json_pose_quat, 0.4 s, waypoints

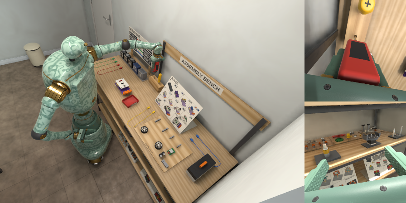R 208 -217 733, 96 26 -7, 27 -94 19, 110. L 590 476 1071, 1 -1 -100, -73 -68 0, 42. Base. Camera 745 -859 2033, -7 67 -74, 97 20 9
{"right": {"position": [0.208, -0.217, 0.733], "rotation": [0.026, -0.713, -0.165, -0.680], "gripper": 0.110}, "left": {"position": [0.590, 0.476, 1.071], "rotation": [0.001, 0.917, -0.398, 0.008], "gripper": 0.042}, "base": [0.000, 0.000, 0.000]}

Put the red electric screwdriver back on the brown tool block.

{"right": {"position": [0.208, -0.218, 0.733]}, "left": {"position": [0.591, 0.476, 1.063], "gripper": 0.032}}
